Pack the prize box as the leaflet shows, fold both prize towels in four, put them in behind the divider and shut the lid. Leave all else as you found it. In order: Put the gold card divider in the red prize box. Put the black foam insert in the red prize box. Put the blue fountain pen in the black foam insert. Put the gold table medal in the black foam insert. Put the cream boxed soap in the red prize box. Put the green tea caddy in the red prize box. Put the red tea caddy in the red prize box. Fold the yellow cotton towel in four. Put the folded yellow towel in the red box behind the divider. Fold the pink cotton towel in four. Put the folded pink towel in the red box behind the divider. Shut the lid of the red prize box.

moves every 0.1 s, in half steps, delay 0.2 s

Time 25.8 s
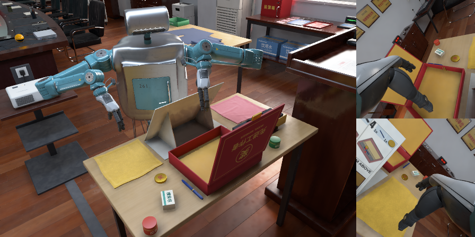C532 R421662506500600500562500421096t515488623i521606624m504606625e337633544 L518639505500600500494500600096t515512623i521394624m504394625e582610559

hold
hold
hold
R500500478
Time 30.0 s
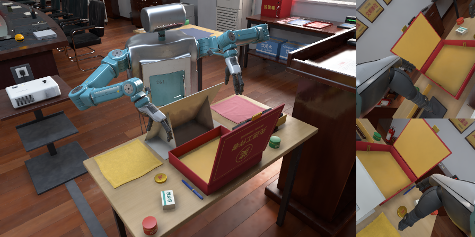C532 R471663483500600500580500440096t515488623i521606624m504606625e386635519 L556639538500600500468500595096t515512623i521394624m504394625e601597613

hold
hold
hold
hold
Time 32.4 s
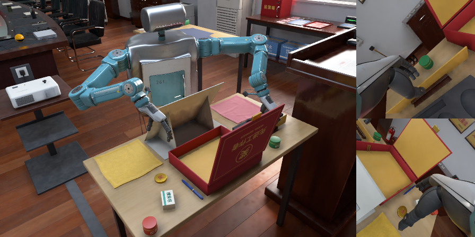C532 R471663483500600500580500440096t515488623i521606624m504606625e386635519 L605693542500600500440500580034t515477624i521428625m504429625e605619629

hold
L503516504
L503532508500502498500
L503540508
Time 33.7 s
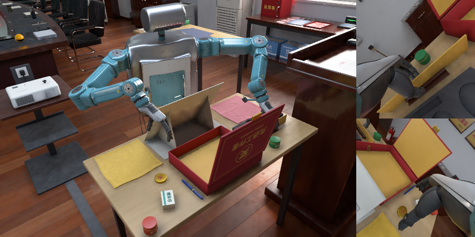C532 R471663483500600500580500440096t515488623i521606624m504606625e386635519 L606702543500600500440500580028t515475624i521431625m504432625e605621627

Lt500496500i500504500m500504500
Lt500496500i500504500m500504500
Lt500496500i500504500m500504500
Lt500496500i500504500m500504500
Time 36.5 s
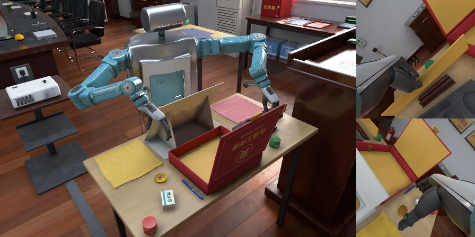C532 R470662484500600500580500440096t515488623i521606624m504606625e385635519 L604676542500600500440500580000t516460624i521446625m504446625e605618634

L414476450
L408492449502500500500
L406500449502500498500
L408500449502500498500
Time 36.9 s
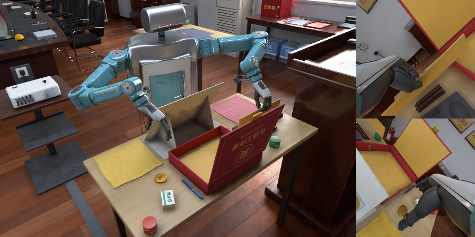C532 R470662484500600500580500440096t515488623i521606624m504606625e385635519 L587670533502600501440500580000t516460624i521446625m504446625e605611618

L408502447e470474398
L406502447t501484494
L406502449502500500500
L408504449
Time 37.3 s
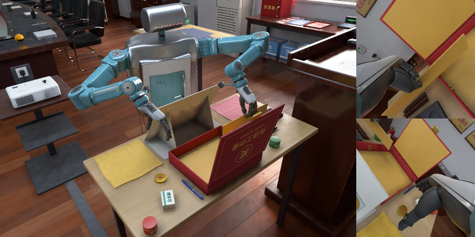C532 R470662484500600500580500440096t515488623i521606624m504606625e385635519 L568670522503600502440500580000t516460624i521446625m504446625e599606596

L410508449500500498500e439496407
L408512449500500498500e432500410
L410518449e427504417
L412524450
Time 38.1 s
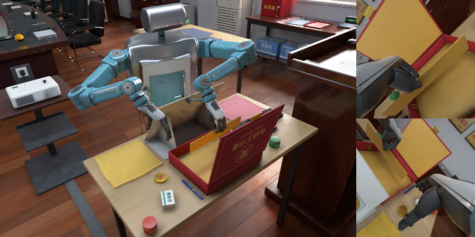C532 R470662484499600500580500440096t515488623i521606624m504606625e385635519 L531677501505600504440500580000t516460624i521446625m504446625e570610561

L491524495e484506491
Le493498497
hold
hold
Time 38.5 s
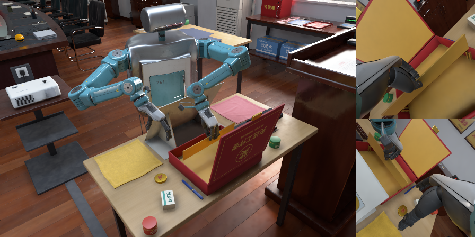C532 R470662484500600500580500440096t515488623i521606624m504606625e385635519 L527682499505600504440500580000t516460624i521446625m504446625e566612559

hold
L500498500500500498500
L500494498499502494500
L499490496498504490500
L501490496500504490500
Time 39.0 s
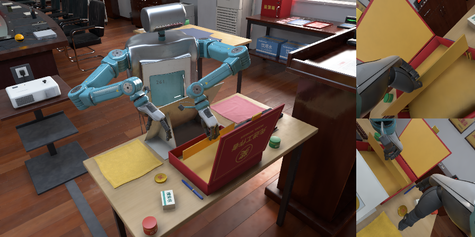C532 R470662484500600500580500440096t515488623i521606624m504606625e385635519 L527682499507600503440502580000t516460624i521446625m504446625e566612558

L500494498501504492500
L500502498
L500508500
L500512500t500484494
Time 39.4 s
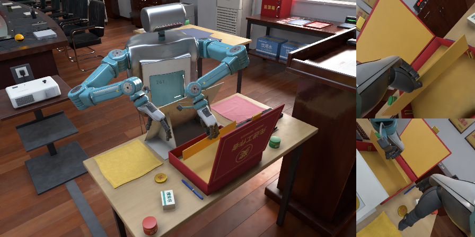C532 R470662484500600500580500440096t515488623i521606624m504606625e385635519 L527681498513599503443505582000t516460624i521446625m504446625e564611558

L500512500
L500512500
L498512500
L498512500
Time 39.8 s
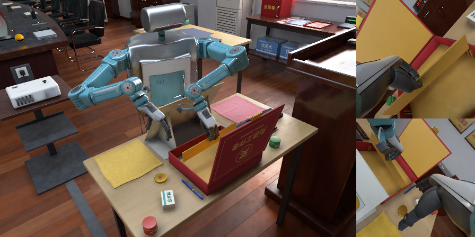C532 R470662484500600500580500440096t515488623i521606624m504606625e385635519 L527683498513599503443505582000t515460624i521446625m504446625e564612557

L500512500
L500510498
L500506498
L502504498500498500500
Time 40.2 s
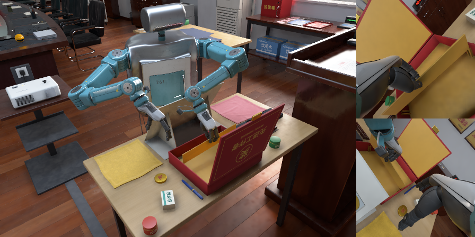C532 R470662484500600500580500440096t515488623i521606624m504606625e385635519 L527686498513599503443505582000t515460624i521446625m504446625e563614557

L502502498
L502502498500498500500
L502502498
L500502498
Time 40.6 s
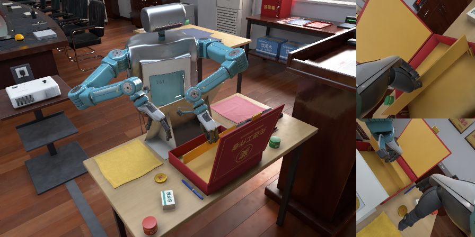C532 R470662484500600500580500440096t515488623i521606624m504606625e385635519 L527686498513599503442505581000t515460624i521446625m504446625e563615557

L496502499
L494504499
L496504499
L500506500496500503500
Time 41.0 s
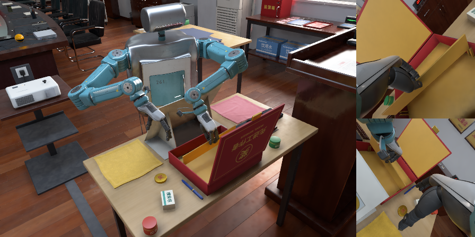C532 R470662484500600500580500440096t515488623i521606624m504606625e385635519 L527687497513599503442505581000t515460624i521446625m504446625e562615556

L500508500495500505500
L500510502497502507500
L502508500497502505500
L502506498497502505500
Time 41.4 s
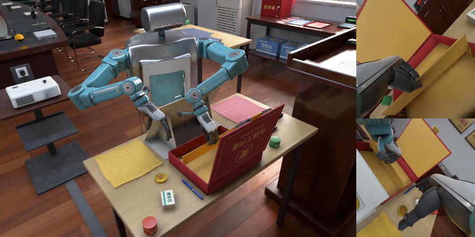C532 R470662484500600500580500440096t515488623i521606624m504606625e385635519 L527688498510599501442505581000t515460624i521446625m504446625e564616557

L502506498
hold
L502502498498502500500
L502502498
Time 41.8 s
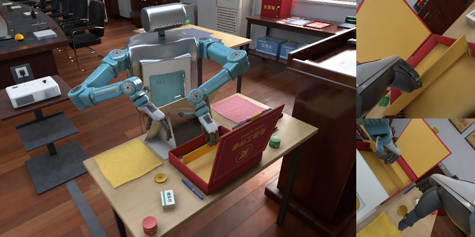C532 R470662484500600500580500440096t515488623i521606624m504606625e385635519 L527689497508600500442505581000t515460624i521446625m504446625e565617558

L498504500
L498504502500498502500
hold
L500502502500500500500
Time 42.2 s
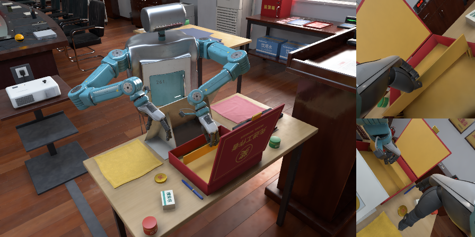C532 R470662484500600500580500440096t515488623i521606624m504606625e385635519 L527690497507600499442505582000t515460624i521446625m504446625e566618558

hold
hold
hold
L502502500502500498500t502483493
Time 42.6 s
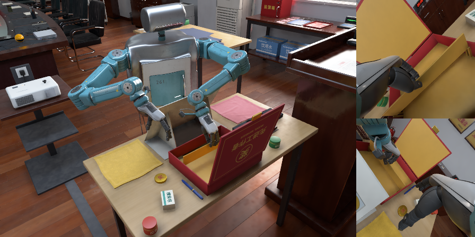C532 R470662484500600500580500440096t515488623i521606624m504606625e385635519 L527690498507600499443505582000t515460624i521446625m504446625e566618558

L500504500
L500510500502500498500
L500518500
L500524500
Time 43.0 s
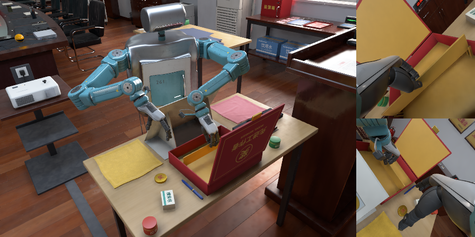C532 R470662484500600500580500440096t515488623i521606624m504606625e385635519 L528691498509600500443505582000t515460624i521446625m504446625e565618558

L500526500
L502526500
L500524500
L500520500
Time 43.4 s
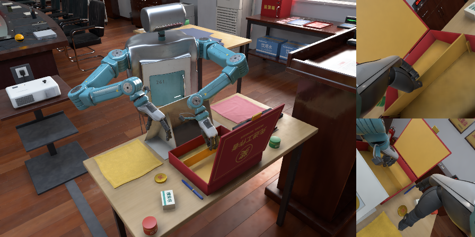C532 R470662484500600500580500440096t515488623i521606624m504606625e385635519 L528697497509600500443505582000t515460624i521446625m504446625e564622557

L502514500
L500508500
hold
hold
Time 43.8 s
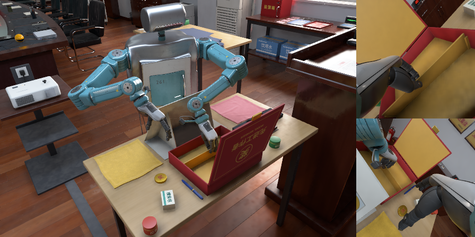C532 R470662484500600500580500440096t515488623i521606624m504606625e385635519 L527699498509600500443506582000t515460624i521446625m504446625e564624557

L500500500
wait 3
Lt501487495i500509497m500505498
Lt500495498i500503499m500502499
Lt500501500i500499500m500499500
Lt500501500
Lt500501500i500498500m500498500
Lt500502500i500498500m500498500
Lt500505500i500495500m500494500
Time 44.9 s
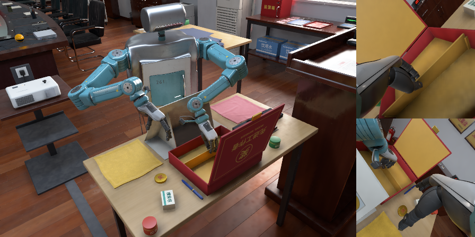C532 R470662484500600500580500440096t515488623i521606624m504606625e385635519 L527699498509600500443505582003t515462624i521444625m504444625e564624557

Lt500511500i500489500m500489500
Lt500512500i500489500m500489500
hold
hold
hold
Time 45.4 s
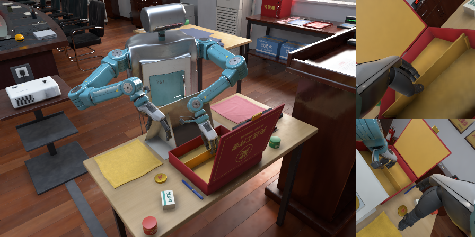C532 R470662484500600500580500440096t515488623i521606624m504606625e385635519 L527699498509600500443505582025t515473624i521433625m504433625e564624557

Li500499500
hold
L500498500
L500480500
L502456502500496500500
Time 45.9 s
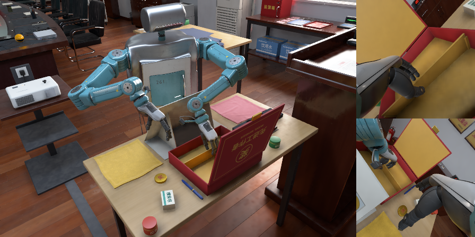C532 R470662484500600500580500440096t515488623i521606624m504606625e385635519 L527699498509600500443505582030t515476624i521431625m504431625e564624557

L521444517500482500500
L541448540500468502500
L561466558500456502500e543478525
L573486573500452502500e548488532
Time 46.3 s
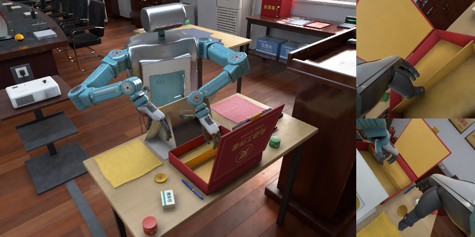C532 R470662484500600500580500440096t515488623i521606624m504606625e385635519 L532689501508600501433505574030t515476624i521431625m504431625e568619559

L578498578500450502500e553498537
L581502579500450502500e554504541
L580504577500450502500e553506546
L582502577498450502500e554504554
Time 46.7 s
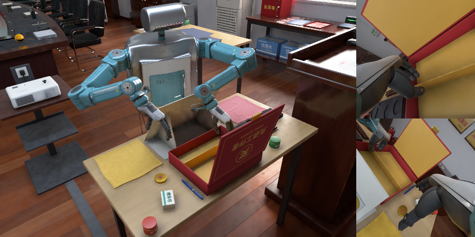C532 R470662484500600500580500440096t515488623i521606624m504606625e385635519 L547688517506600502412504547030t515476624i521431625m504431625e579617567

L582502577500450502500e552504556
L582502577500450502500e551502560
L580502575500448502500
L578504578500450502500
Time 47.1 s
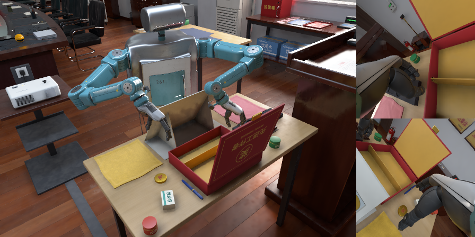C532 R470662484500600500580500440096t515488623i521606624m504606625e385635519 L564688533502600503401502512030t515476624i521431625m504431625e590618579

L578510578500450500500
L580514577498450500500
L580520575498450500500
L578524576498452500500e525506575
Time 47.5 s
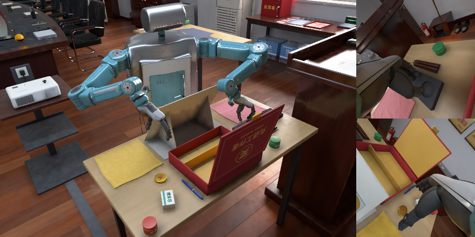C532 R470662484500600500580500440096t515488623i521606624m504606625e385635519 L581689550500600502403501476030t515476624i521431625m504431625e599620595

L573530571498454500500e521504572
L566534564498458500500e515508564
L546540545500472500500e506512535
L522542521500486500500
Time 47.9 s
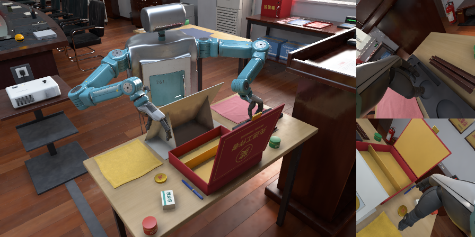C532 R470662484500600500580500440096t515488623i521606624m504606625e385635519 L596696564499600500417499445030t515476624i521431625m504431625e604622611

L505530505
L500512500
hold
hold
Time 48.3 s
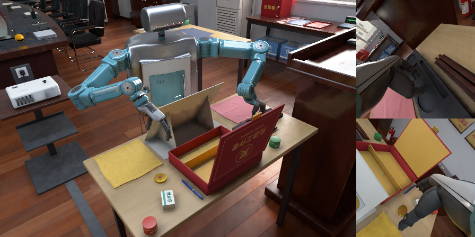C532 R470662484500600500580500440096t515488623i521606624m504606625e385635520 L599702567499600500420499440030t515476624i521431625m504431625e604624612

Lt500501501i500499501
Lt500508502i499491502m500506497
Lt500520502i497478502m501519480
Lt500529499i495470498m502525460
Lt500528497i495475496m502517460
Lm501506475
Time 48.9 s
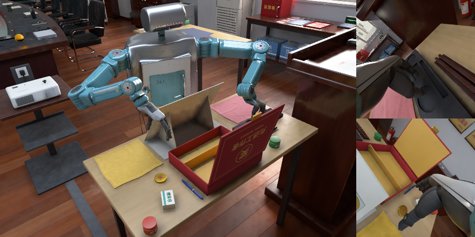C532 R470662484500600500580500440096t515488623i521606624m504606625e385635520 L599702567499600500420499440044t515489626i519414628m504446612e604624612

Lm500500488
Lm500499494
Li500499500
hold
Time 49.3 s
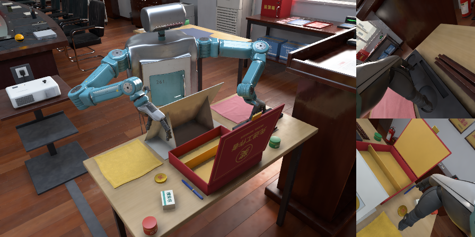C532 R470662484500600500580500440096t515488623i521606624m504606625e385635520 L599702567499600500420499440071t515512623i515395624m506457577e604624612

hold
hold
L502516500t500496501i500505501
L504532497502500498500t500490502i500510502
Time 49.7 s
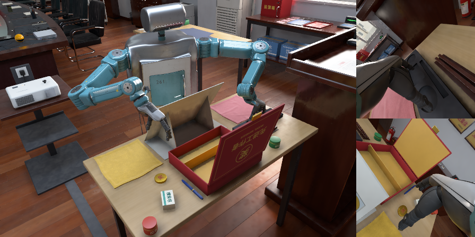C532 R470662484500600500580500440096t515488623i521606624m504606625e385635520 L599702567499600500420499440072t515512623i515394624m506456575e604624612

L502526498t500488501i500511501
Lt500488499i500513496
Lt500488495i500512491
Lt500488490i500513485
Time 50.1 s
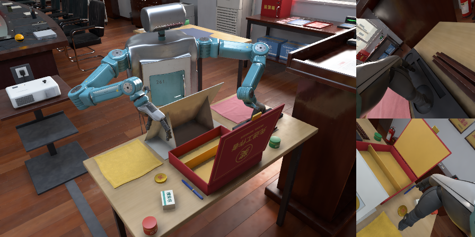C532 R470662484500600500580500440096t515488623i521606624m504606625e385635520 L599706567500600500420500440058t515504624i515405625m506456575e604625610

Lt501487484i501511486
Lt501489487i501510492
Lt501489492i501503497
Lt500497497i500503499
